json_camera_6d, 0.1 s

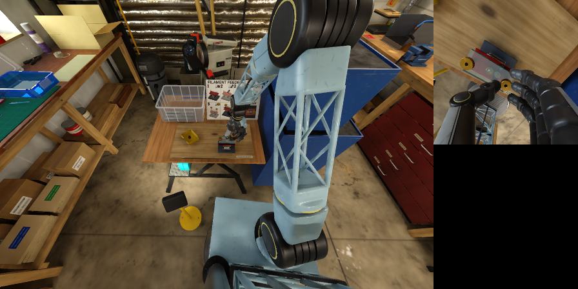R 113 -47 936, 0 58 82, 89 -38 27, 20, tips 0 -22 176, 30 15 177, 0 21 178, -30 15 177. Camera 871, 0 -57 -82
{"arm": {"position": [0.113, -0.047, 0.936], "rotation": [-0.465, -0.724, 0.510, 0.885, -0.377, 0.272], "gripper": 0.020, "thumb": [0.000, -0.022, 0.176], "index": [0.030, 0.015, 0.177], "middle": [0.000, 0.021, 0.178], "ring": [-0.030, 0.015, 0.177]}}

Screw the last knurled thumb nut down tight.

{"arm": {"position": [0.114, -0.047, 0.936], "rotation": [-0.030, -0.816, 0.577, 1.000, -0.025, 0.016], "gripper": 0.005, "thumb": [0.000, -0.017, 0.174], "index": [0.030, 0.016, 0.177], "middle": [0.000, 0.015, 0.176], "ring": [-0.030, 0.016, 0.177]}}
